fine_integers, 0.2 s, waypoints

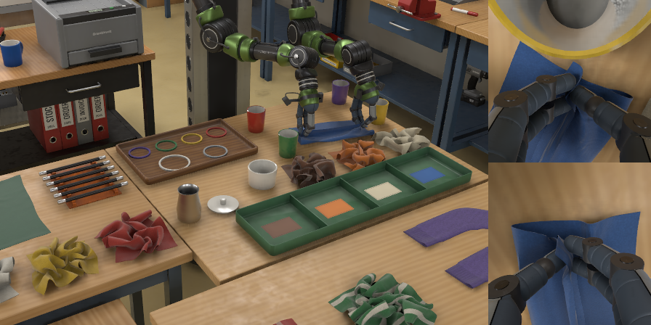R 596 78 25, -6 -1 -100, -100 4 6, 0, tips 0 -9 146, 12 4 148, -12 6 147. L 595 284 22, -7 -2 -100, 95 31 -7, 0, tips 0 9 145, 12 -3 147, -12 -3 146. Base. Camera 2314 -736 1003, -81 29 -50, 32 95 1
59622,7801,2487,21393,-22288,-542,0,0,-863,14585,1151,354,14785,-1152,614,14730,59453,28394,2215,-18152,-25084,797,0,0,898,14453,1151,-314,14688,-1151,-332,14597,0,0,0

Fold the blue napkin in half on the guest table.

60010,7761,4300,21831,-22154,-377,0,0,986,13647,1152,-1240,13926,-1151,-802,13995,59792,28482,4211,-18126,-25282,509,0,0,-536,13779,1152,1026,14081,-1151,735,14110,1,0,0
